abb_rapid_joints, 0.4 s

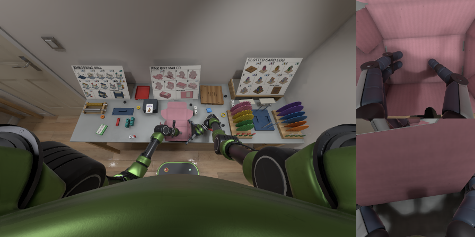R joints 7 17 35 44 -107 -34, 424 -65 18, 9 87 -48, 100 -10 0, 126, tips 0 -103 126, 12 100 130, -12 101 130. L joints -23 -11 90 38 -58 81, 420 32 21, 35 -1 -94, -17 -98 -5, 53, tips 0 36 146, 12 -34 146, -12 -35 147. Torso joints 747. Base. Head 0 64. Camera 91 -1 951, 43 0 -90, 0 -100 0
T_ROB_R: MoveAbsJ [6.6,17.5,35.3,43.6,-107.2,-34.1], vmax, fine, tool0;
T_ROB_R: g_MoveTo 126.1;
T_ROB_R: Set_thumb [0.0,-103.3,126.5];
T_ROB_R: Set_index [11.5,99.9,130.2];
T_ROB_R: Set_middle [-11.5,100.9,129.5];
T_ROB_L: MoveAbsJ [-23.2,-10.8,90.2,38.4,-57.7,80.9], vmax, fine, tool0;
T_ROB_L: g_MoveTo 53.1;
T_ROB_L: Set_thumb [0.0,35.6,145.7];
T_ROB_L: Set_index [11.5,-34.3,146.3];
T_ROB_L: Set_middle [-11.5,-35.0,146.5];
Set_torso [746.9];
Set_base [0.0,0.0,0.0];
Set_head [-0.1,64.3];

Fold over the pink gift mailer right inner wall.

T_ROB_R: MoveAbsJ [6.8,16.2,38.0,43.7,-108.1,-33.6], vmax, fine, tool0;
T_ROB_R: Set_thumb [0.0,-80.2,141.5];
T_ROB_R: Set_index [11.5,80.3,141.8];
T_ROB_R: Set_middle [-11.5,82.0,141.4];
T_ROB_L: MoveAbsJ [-23.1,-10.5,88.5,38.7,-57.0,80.1], vmax, fine, tool0;
T_ROB_L: g_MoveTo 53.2;
T_ROB_L: Set_thumb [0.0,36.9,146.3];
T_ROB_L: Set_index [11.5,-34.9,146.4];
T_ROB_L: Set_middle [-11.5,-32.8,146.8];
Set_head [0.0,64.3];
